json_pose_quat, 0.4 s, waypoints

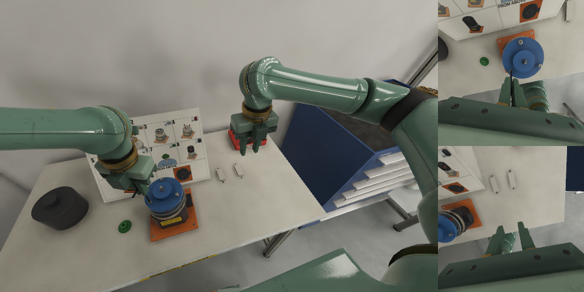R 416 -214 263, 0 0 -100, -3 -100 0, 30. L 398 97 229, 0 0 -100, -47 -88 0, 4. Base. Camera 120 -25 629, 66 -21 -72, -31 -95 0
{"right": {"position": [0.416, -0.214, 0.263], "rotation": [0.001, 1.000, -0.016, -0.002], "gripper": 0.030}, "left": {"position": [0.398, 0.097, 0.229], "rotation": [0.000, 0.971, -0.240, 0.002], "gripper": 0.004}, "base": [0.000, 0.000, 0.000]}

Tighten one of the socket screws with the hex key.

{"right": {"rotation": [0.007, 1.000, -0.014, -0.003]}, "left": {"position": [0.399, 0.097, 0.229], "rotation": [0.000, 0.769, -0.640, 0.004], "gripper": 0.000}, "base": [0.000, 0.000, -0.001]}
